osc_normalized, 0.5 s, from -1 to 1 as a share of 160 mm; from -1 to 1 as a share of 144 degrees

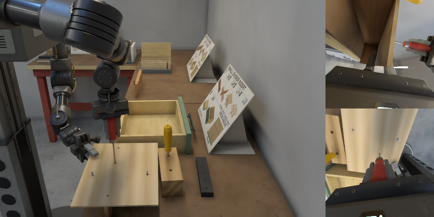R 379 -207 1006, 0 -1 -100, -90 -43 1, 27. L 301 -171 888, 68 -73 0, 0 0 100, 22. Base. Camera 560 -995 1469, -1 91 -42, 100 2 0

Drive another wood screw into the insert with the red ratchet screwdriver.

[0.011, -0.003, -0.002, 0.002, -0.003, -0.436, 1.00, 0.000, 0.000, 0.000, 0.000, 0.000, 0.000, 0.60, 0.000, 0.000, 0.000]
